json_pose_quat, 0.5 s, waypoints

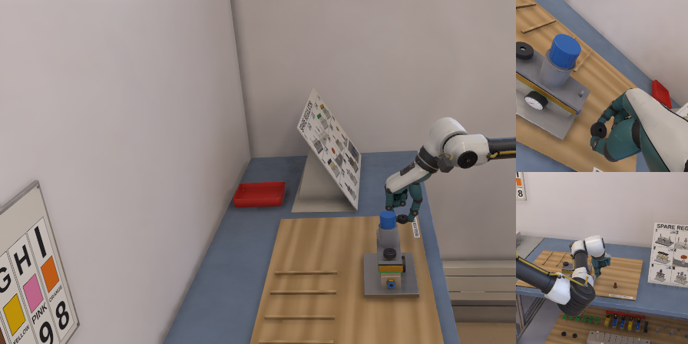R 464 -492 101, 1 0 -100, 99 -16 1, 9, tips 15 30 124, 16 64 126, 6 44 67, -9 40 59, -21 41 54. Base. Camera 737 746 776, 4 -92 -39, -99 0 -12
{"arm": {"position": [0.464, -0.492, 0.101], "rotation": [0.003, 0.762, 0.648, 0.001], "gripper": 0.009, "thumb": [0.015, 0.030, 0.124], "index": [0.016, 0.064, 0.126], "middle": [0.006, 0.044, 0.067], "ring": [-0.009, 0.040, 0.059], "little": [-0.021, 0.041, 0.054]}, "base": [0.000, 0.000, 0.000]}

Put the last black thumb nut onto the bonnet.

{"arm": {"position": [0.513, -0.442, 0.130], "rotation": [-0.002, 0.759, 0.651, 0.001], "gripper": 0.000, "thumb": [0.016, 0.047, 0.119], "index": [0.017, 0.047, 0.120], "middle": [0.006, 0.045, 0.063], "ring": [-0.010, 0.042, 0.057], "little": [-0.021, 0.042, 0.051]}}
